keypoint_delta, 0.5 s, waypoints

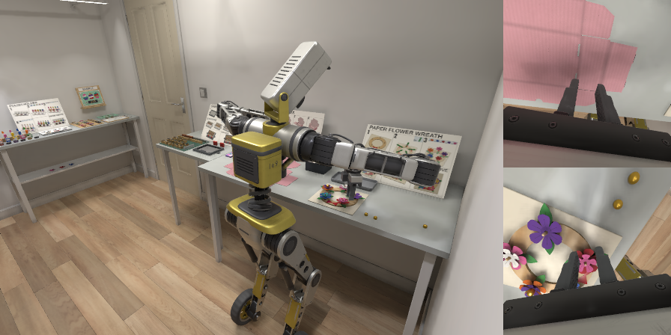R 411 611 1033, 0 100 0, -7 0 -100, 27. L 112 553 1367, 0 100 0, 72 0 -70, 27. Base. Camera 672, -2 40 91, 100 4 0

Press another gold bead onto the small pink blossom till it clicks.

R566500434 L500500500 B500500500
